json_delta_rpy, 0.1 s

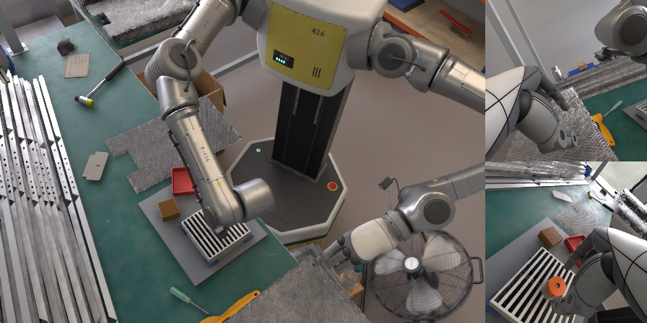R 591 15 99, 1 1 -100, -24 -97 -1, 31, tips 13 17 134, 16 83 135, 7 47 80, -11 44 71. L 598 305 218, 32 -41 -85, -82 33 -47, 22, tips 14 -24 134, 17 -78 136, 7 -47 80, -11 -43 71. Base. Camera 977 303 1026, -51 -28 -82, -51 86 2

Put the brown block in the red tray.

{"right": {"position": {"x": 0.0, "y": -0.4, "z": 0.7}, "rotation": {"roll": 0.1, "pitch": 0.1, "yaw": 9.9}}, "left": {"grip": 0.22}}
